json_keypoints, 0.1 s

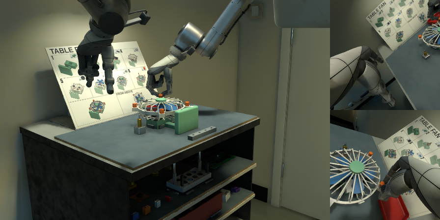R 695 -82 89, 0 0 -100, 62 79 0, 0, tips 18 40 122, 19 60 124, 7 47 72, -11 44 64. L 525 249 192, 0 0 -100, -100 0 0, 73, tips 9 10 133, 17 -112 134, 7 -47 81, -11 -44 72. Camera -245 675 346, 75 -62 -25, -64 -77 -2
{"right": {"points": [695.7, -81.8, 209.5, 689.3, -89.8, 89.5, 701.6, -74.0, 89.5], "thumb": [17.9, 39.7, 122.3], "index": [19.3, 60.4, 123.5], "middle": [6.8, 47.3, 72.0], "ring": [-10.8, 43.8, 64.1]}, "left": {"points": [525.1, 249.5, 311.7, 478.2, 249.4, 191.8, 571.7, 249.4, 191.6], "thumb": [8.7, 10.1, 133.0], "index": [16.7, -112.1, 134.2], "middle": [6.5, -47.1, 80.6], "ring": [-11.0, -43.6, 71.5]}}

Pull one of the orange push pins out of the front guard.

{"right": {"points": [696.3, -81.7, 209.5, 689.7, -89.6, 89.5, 702.0, -73.9, 89.5], "thumb": [18.9, 46.7, 120.3], "index": [20.3, 53.4, 120.5], "middle": [6.8, 47.3, 69.0], "ring": [-10.8, 44.8, 61.1]}, "left": {"points": [525.4, 249.2, 311.5, 478.7, 249.3, 191.6, 571.9, 249.3, 191.4], "thumb": [8.8, 10.0, 133.1], "index": [17.4, -112.5, 134.8], "middle": [6.5, -47.1, 80.5], "ring": [-10.3, -43.5, 72.1]}}
